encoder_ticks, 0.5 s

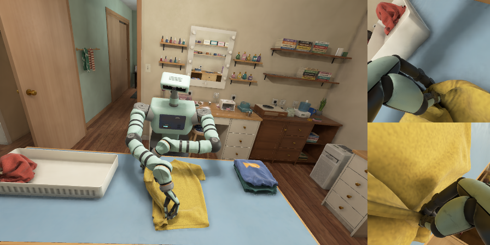R joints 89 20 -57 48 80 -66 -42, 730 -16 830, 57 -31 -76, 6 94 -34, 0, tips 11 38 102, 18 42 105, 3 44 104. L joints 90 25 -75 101 86 -58 26, 408 -149 828, 0 -4 -100, -8 100 -4, 0, tips 15 -37 103, 18 -49 106, 1 -43 103. Torso joints 159. Base. Camera 1228 -58 1514, -91 12 -41, 8 99 11
3055,2273,1404,2590,2953,1302,1573,0,11,38,102,18,42,105,3,44,104,3069,2329,1196,3196,3029,1388,2349,0,15,-37,103,18,-49,106,1,-43,103,159,0,0,2048

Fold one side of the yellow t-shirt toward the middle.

3055,2272,1404,2590,2953,1302,1573,0,19,70,80,15,17,89,4,33,98,3031,2428,1236,3302,3020,1428,2327,0,19,-71,80,15,-19,90,4,-32,98,159,0,0,2048
